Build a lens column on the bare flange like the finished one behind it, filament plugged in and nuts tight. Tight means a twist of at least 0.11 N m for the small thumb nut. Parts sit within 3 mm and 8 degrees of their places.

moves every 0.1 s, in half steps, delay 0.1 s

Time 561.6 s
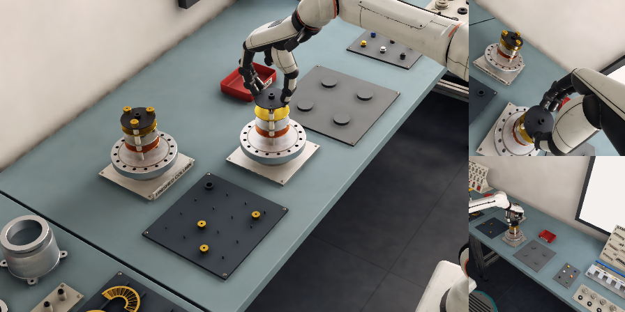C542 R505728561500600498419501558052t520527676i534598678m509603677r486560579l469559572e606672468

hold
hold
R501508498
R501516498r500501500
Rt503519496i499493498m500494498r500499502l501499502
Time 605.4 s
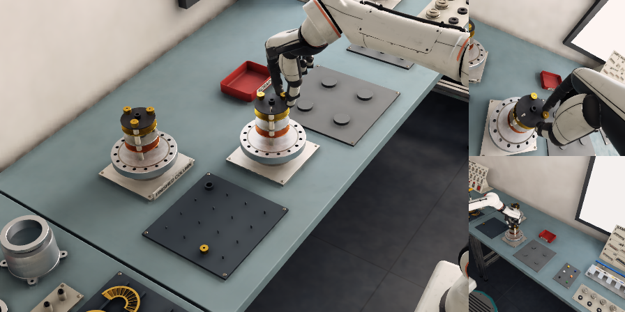C542 R516731562499600499456500590009t522547677i522593680m509562605r486557594l469556585e611672462

R487498555i500494499
R468500532i500499500
R463500493
R459496479t504503500i500501500
R456500480t511505500
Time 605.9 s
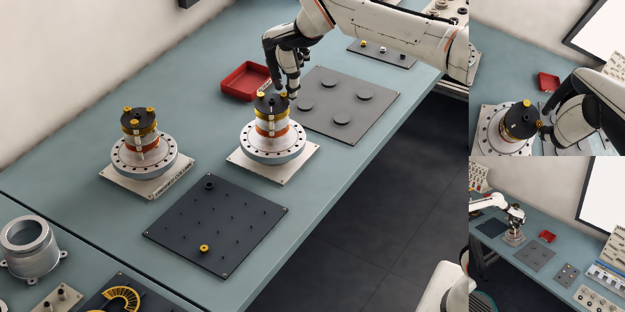C542 R513731568500600498456501590013t511540677i522586678m509562605r486557594l470556585e606672467

R481500464t513511499
R515498449t507510498
R538498469t501502500
R543498506t498499500
R545502518t497498500
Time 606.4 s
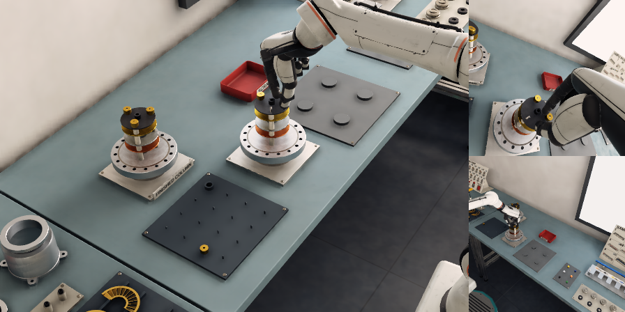C542 R513731560498600500456500590007t524548677i523589679m509562605r486557594l469556585e611672463

R552502513i499495499
R533500503i500492498
R512498500
Ri500499500
R500498500i500501500
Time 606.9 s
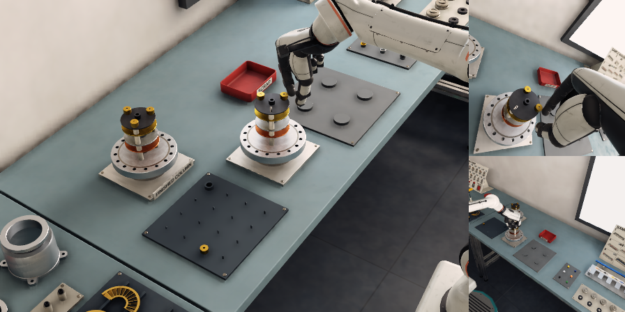C542 R520731562499600499456500590006t521546677i522585678m509562605r486557594l470556585e613672460

hold
Ri500501500
hold
R502498501
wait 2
R500500500
hold
R493500517
R480500544
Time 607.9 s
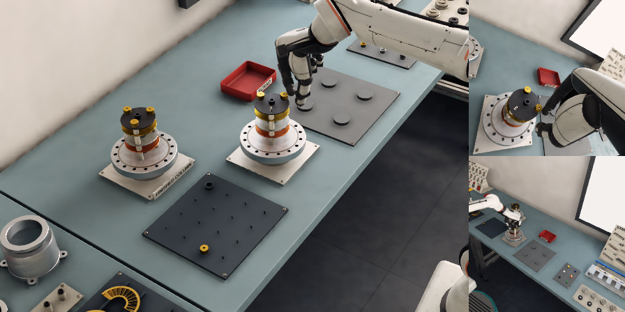C542 R520731563499600499457501590007t521546677i522586678m509562605r486557594l470556585e613672460

R470502541
R466502508
R464498482
R458498481t505503500
R467498477t510507499
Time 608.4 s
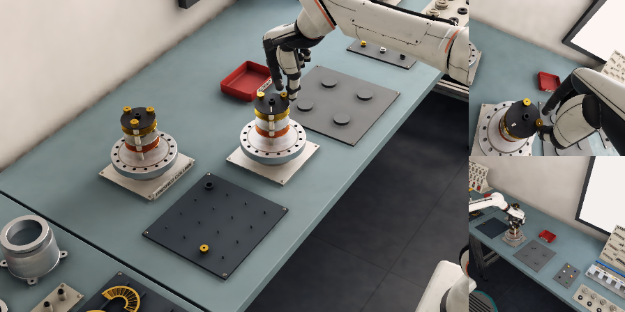C542 R513732567500600498456501590012t514540677i522586678m509562605r486557594l470556585e607672466

R494500458t508511498
R523498460t502504499
R535500490t499500500
R540502514t498499501
R548502516
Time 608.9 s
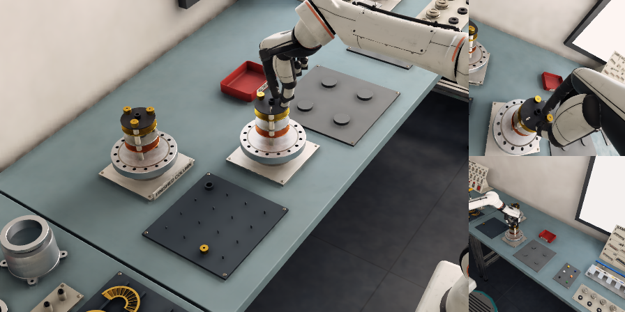C542 R512731560499600499457500590005t523548676i522587678m509562605r486557594l470556585e610672463

R537500523
R504498546i500497500
R477498544i500499500
R467500509
R462498481
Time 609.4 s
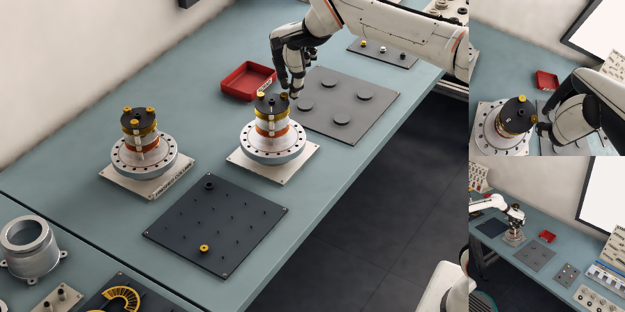C542 R516731570499600498456501590006t521546677i522587678m509562605r486557594l470556585e608672466

R454498481
R465500473t511504499
R493502452t514512498
R525500457t506508498
R536498488t499501500
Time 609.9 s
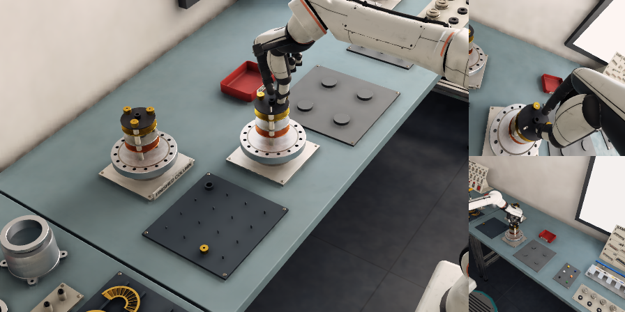C542 R509731562499600499456501590007t523546676i522586678m509562605r486557594l469556585e607672465

R540498514
R548502516
R537502521i500493498
R503502543i500495498
R475502541i500499500
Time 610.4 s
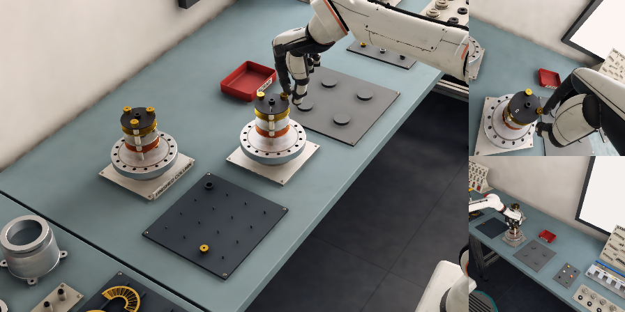C542 R519731564499600499456500590006t522547676i522587678m509562605r486557594l470556585e612672461

R465500505i500501501
R461496480
R453498482
R464500478t509507500
R500504456t506508499
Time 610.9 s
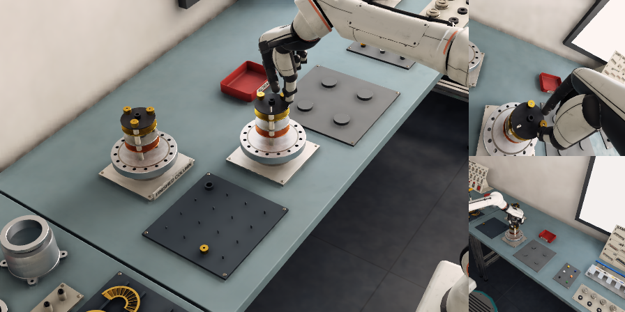C542 R510731566499600499456501590013t518540678i522586678m509562605r486557594l469556585e606672467

R526502457t502503500
R539502488t499500500
R543500513t498499500
R550500517
R536500525
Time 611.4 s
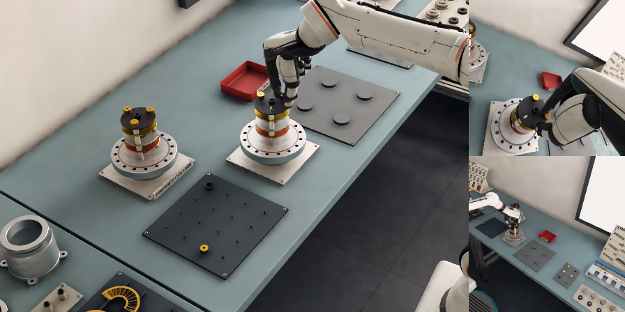C542 R515731562499600500456500590008t522547677i522591679m509562605r486557594l469556585e611672462

R505500544i500496499
R476500542
R465500505
R463498479i500501500
R455498479t505502500
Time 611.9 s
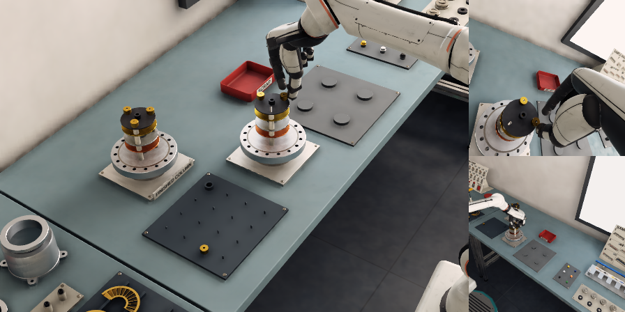C542 R515732569500600498457501590008t517545677i522586678m509562605r486557594l470556585e607672466

R464500475t509506499
R495506456t507508499
R525504459t502504499
R537502491t499500500
R542502515
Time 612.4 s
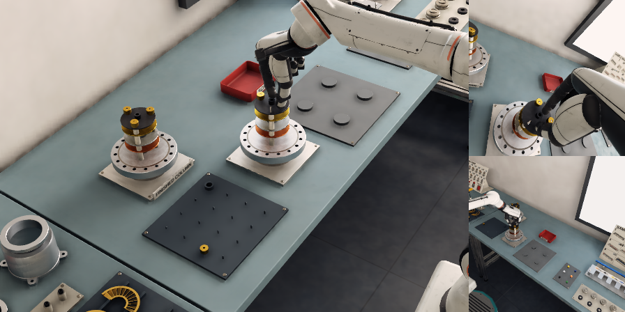C542 R511731560499600500457500590006t523547677i522588678m509562606r486557594l469556585e609672464

R548502516
R537502521i500497499
R504502541i500497499
R476500542
R466500508
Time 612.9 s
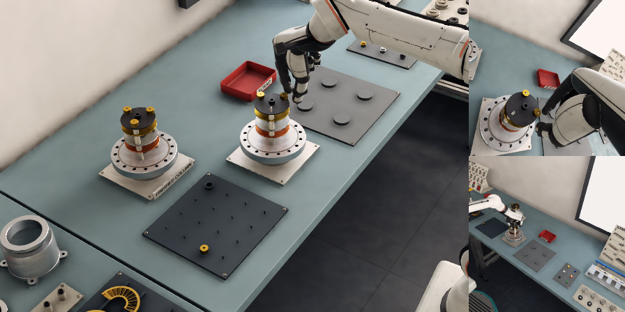C542 R519732565498600499456500590006t521547677i522587678m509562605r486557594l469556585e610672463

R462496481
R454496481t505502500
R465498473t511505499
R495502451t510510498
R527500456t503505499
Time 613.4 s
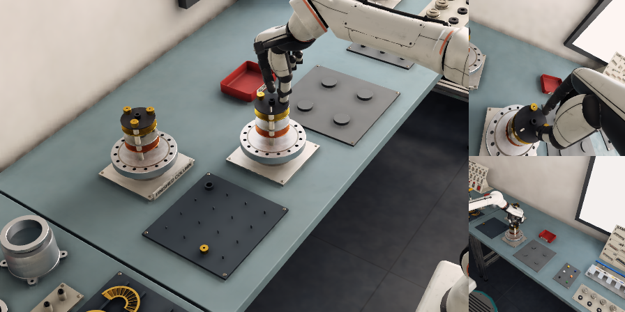C542 R509732565500600499456501590010t520543677i522586678m509562605r486557594l469556585e605672467

R538500489t499501500
R540500514t498499501
R548502516
R536500522
R502500545i500495499
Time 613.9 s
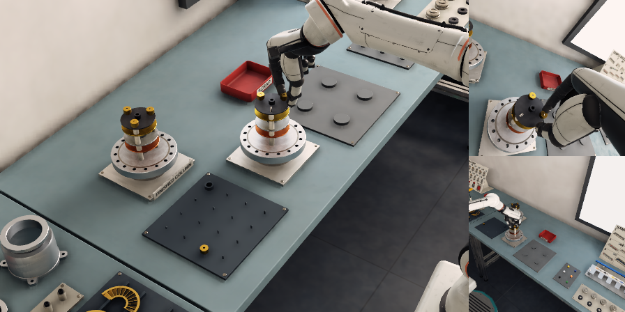C542 R517731563498600499456500590009t521546677i522591679m509562605r486557594l469556585e612672461

R475500543
R467500506
R462498481i500501500
R455498482t506503499
R465500476t510507499
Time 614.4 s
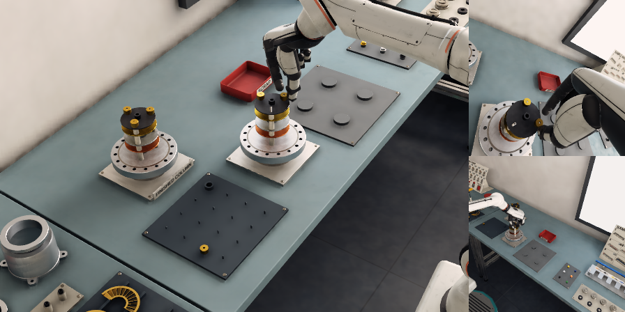C542 R513732567499600498456501590012t513540677i522586678m509562605r486557594l470556585e607672466

R496502454
R526500457t503505499
R537498491t500502499i500498499
R540496518t499504499i501494499m500500497r500500497l501500497
R547498518t499507498i501489497m500499495r500500496l501501496
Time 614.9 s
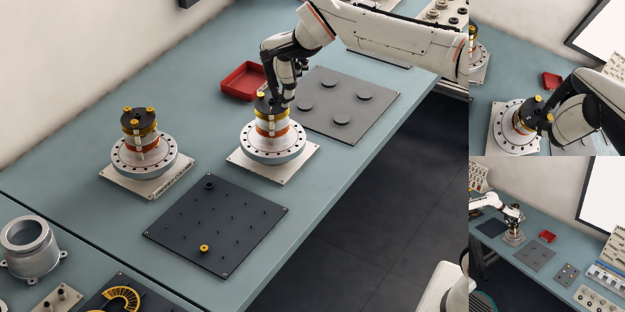C542 R513731560499600500456500590005t523548676i522589678m509562605r486557594l469556585e610672463

R544500507m500500495r500500496
R524498498m500500495r500500496l501501496
Rt499492502i499505502m500500503r500500503l500500503
Rm500500503r500500503l500499502
Rm500500503r500500503l500500502
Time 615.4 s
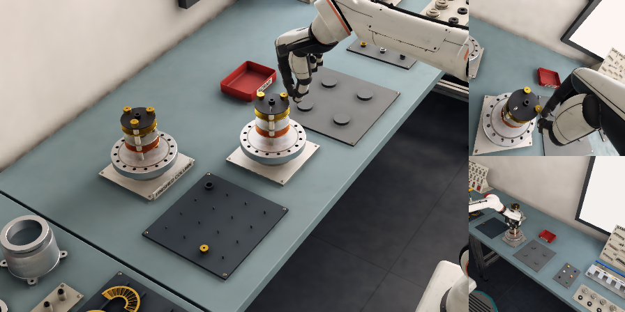C542 R520731563499600499457500590000t522553675i523580676m509562600r486557589l470557580e613672460

R494498515t500498501m499500503r500500502l500499502
R480500544
R469502542
R464504507r500500501
R462500481
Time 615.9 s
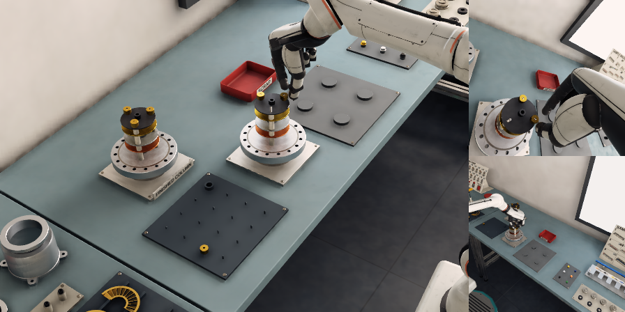C542 R516732569499600498457501590008t520545677i522587678m509561605r486557593l470555584e607672466

R455500479t507503500
R470500483t512507499
R510500483t514513499
R535504487t504504499i500501500
R527502492t498499500
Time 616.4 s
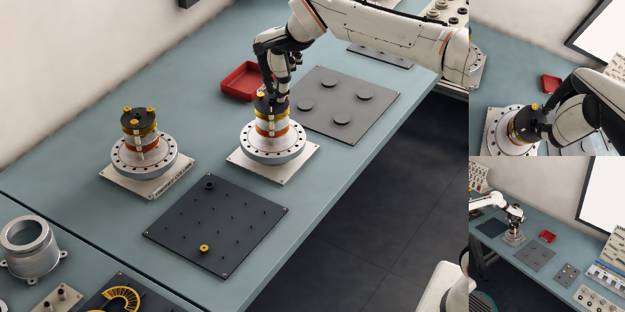C542 R509731566500600499456501590009t522544677i522587678m509562605r486557594l469555584e606672466

R511500497t496498500
R501500498
hold
hold
hold
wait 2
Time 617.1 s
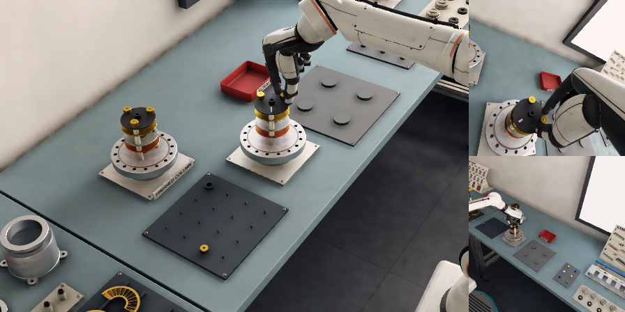C542 R513731564499600499457500590008t522545677i523587678m509562605r486557594l469555585e609672464

R501500498
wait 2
R498474495500496500500t500499500i499501500
R493450484500490500500t500497500i499504500
R476460454500482500500t500497500
R461492423500472500500
R453516409500468500500
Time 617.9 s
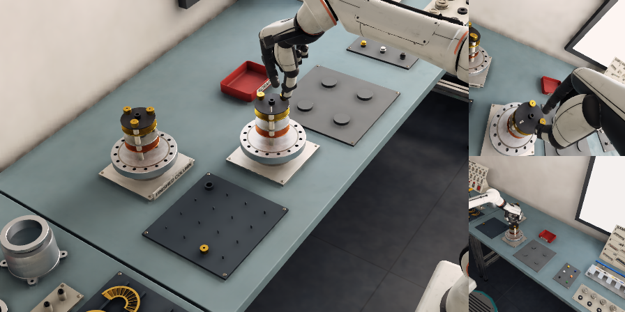C542 R511725560499600499450500587012t521542677i522590678m508562605r486557594l470555585e610672463

R454526412499468502500
R453534413497468501500
R453536416497468501500
R453538416497468501500
R454536414499470502500
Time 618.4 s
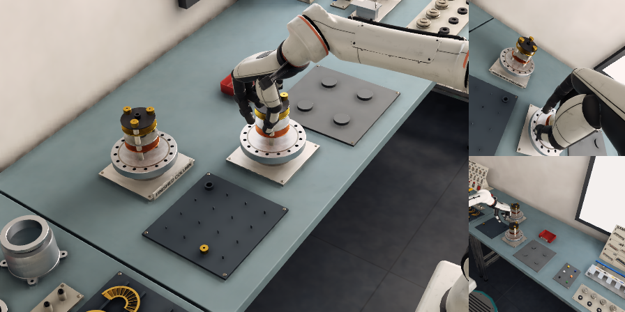C542 R497732535500600499427501568013t521542677i522590678m508562605r486557594l470555585e614672461

R455540413498470503500
R455542413496468502500
R454538414496468502500
R450536414496468502500
R450534414499468502500
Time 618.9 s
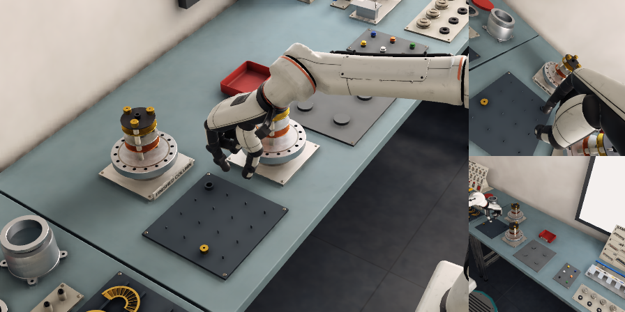C542 R484743512501600499410501544013t521542677i522590678m508562605r486557594l470555585e613672462

R453538416499468502500
R457544418496468502500
R461554427496470502500
R474558453496476502500
R487552479496484502500
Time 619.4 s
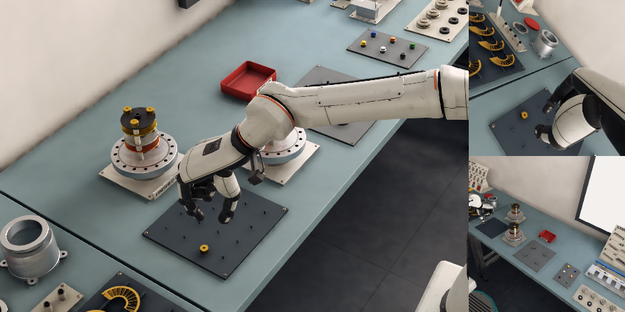C542 R471754489501600500401501515013t521542677i522590678m508562605r486557594l470555585e606672464

R496530495498492503500
hold
R502500501
hold
hold
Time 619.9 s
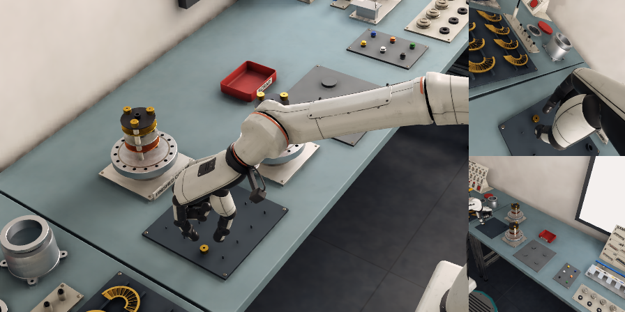C542 R469761486500600499400501508013t521542677i522590678m508562605r486557594l470555584e603672464

hold
hold
R503496502
hold
R502498501
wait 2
R498512496
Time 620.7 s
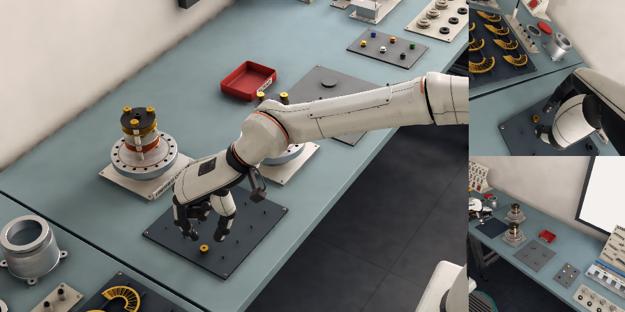C542 R469761486500600499400500508013t521542677i522590678m508562605r486557594l470555585e603672464

R494526494
R494532494
R499526497t500504500i500496500
R501516498t500506500i500494500
R501506498t500506500i500494500
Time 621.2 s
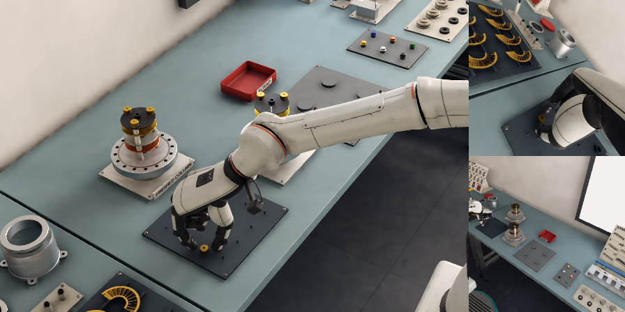C542 R468768485501600499400501508010t522544677i522588678m508562605r486557594l470555585e600673465

R503504499t500505500i501494500
R504504500t500505500i501494500
Rt500501499i501497499
Rt500504498i501494497m500500499r500500499l500500499
Rt500508497i501490496m501500496r500500496l501501496
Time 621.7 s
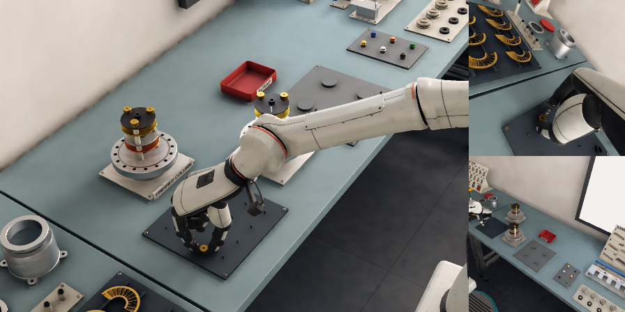C542 R467768485500600499400500508003t522548677i523584679m508562605r486557594l470555584e600673465

R504504500t501511497i501490497m501500495r500500496
Rm500500495r500500496l501501496
R502500501m500500495r500500496l501501497
R502492501m500500496r500500496l501501497
R504466505498494499500m500500496r500501496l500501497
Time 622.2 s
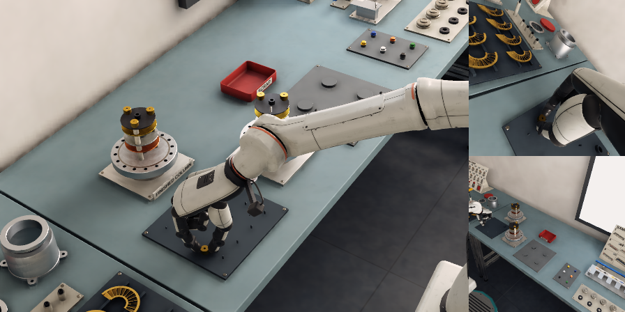C542 R467768484500600499400500508002t521549676i522582678m509562598r486557588l470557579e600673465

R508438514500490500500t501507498i501494498m500500496r500501496l500500497
R519424539500484500500t501506499i501495499m500500496r500501496l500501497
R533426560500480500500t501505499i501496499m500501496r499501497l500501498
R542436577498478499500t501506499i501494499m500501498r499502499
R547442584498476499500t501507498i501493498r499502499
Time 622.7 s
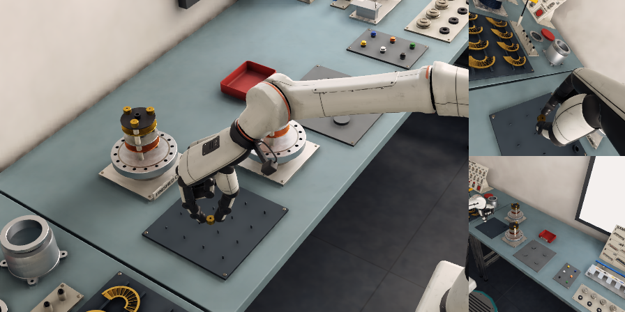C542 R472752493500600499400500495003t521549677i523583678m509563592r486558582l470559574e604672465

R548448589498476499500t501508498i501492498m500500499r500502498l500500499
R549450588499478497500t501509498i501491497m500500498
R551450589499476497500t501510497i501490496r500501498l500501499
R548450585499476497500i501490497
R548452585501478498500
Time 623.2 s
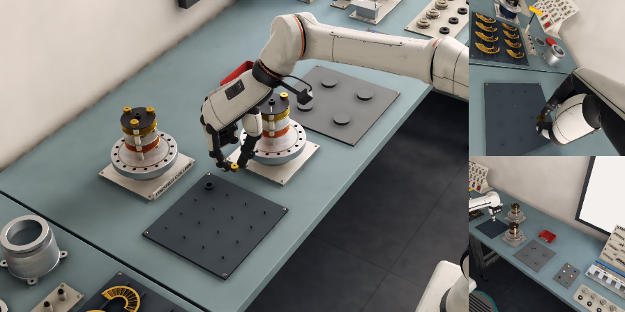C542 R484738516500600499404499472002t522549677i522582678m509563590r486561580l469559573e603672468

R547452584501478498500m500501499
R547450587500476496500
R547454587498476495500
R549462588499478497500
R550474586499478497500
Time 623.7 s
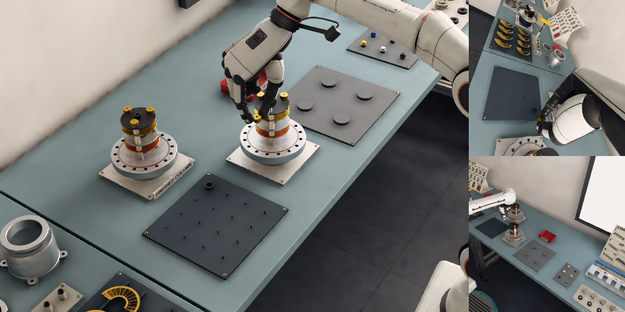C542 R497725538500600499412499452003t522550676i522583679m510564589r486561580l469560573e595675479

R538504563499482497500
R524530539500488496500
R512526516500494496500
R505508503
hold
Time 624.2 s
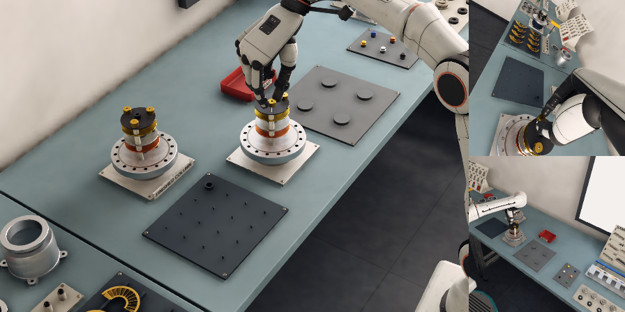C542 R503727550501600499419500442003t522550676i522583678m510564589r486561580l469560573e591679491

Rt501506499i501493498
Rt501503499i501496498m500499502r500500501l501499501
Rm500499504r500499502l501499502
Rr500499503l501499503
Rt501505499i500496499m499499503l501499502
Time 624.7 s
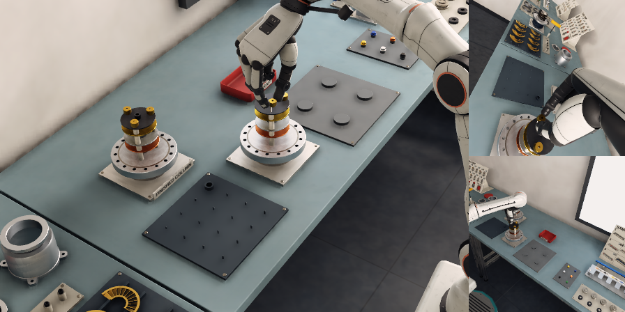C542 R504727550502600499419501442003t522548676i523583678m510563592r486560582l469559574e590679491

hold
hold
hold
R498500499m500500501r500500501l500500501
R495504502
R496508502
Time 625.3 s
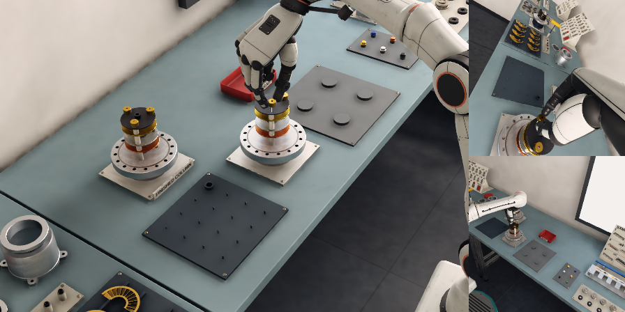C542 R503727550502600499419501442002t522549676i522584678m509562594r486560584l469558576e590679491

R500510500
R502506497
hold
hold
R502504501
